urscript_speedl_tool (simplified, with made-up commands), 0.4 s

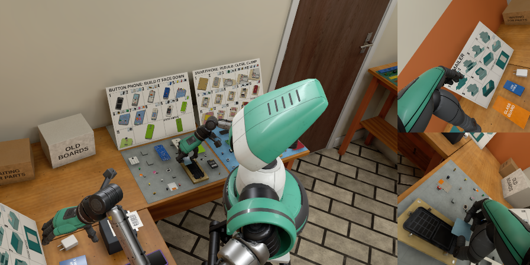R 73 1237 1252, -4 100 6, -88 -1 -47, 18, tips 17 23 106, 18 69 108, 6 44 70, -10 41 61, -21 40 56. L -243 905 600, 0 100 0, 100 0 -9, 96, tips 15 12 123, 21 -106 124, 4 -106 125, -13 -107 122, -28 -104 102. Base. Camera 2098, 7 64 76, 99 -11 0

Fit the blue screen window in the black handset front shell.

right: speedl(in_tool([0.038, -0.034, 0.006, 0.00, -0.06, 0.00]), a=5)
right: rq_move(216)
right: set_thumb([0.000, 0.000, 0.000])
right: set_index([0.000, 0.000, 0.000])
right: set_middle([0.000, 0.000, 0.000])
right: set_ring([0.000, 0.000, 0.000])
right: set_little([0.000, 0.000, 0.000])
left: speedl(in_tool([0.000, 0.000, 0.000, 0.00, 0.00, 0.00]), a=5)
left: rq_move(0)
left: set_thumb([0.000, 0.000, 0.000])
left: set_index([0.000, 0.000, 0.000])
left: set_middle([0.000, 0.000, 0.000])
left: set_ring([0.000, 0.000, 0.000])
left: set_little([0.000, 0.000, 0.000])
set_base([0.000, 0.000, 0.000])
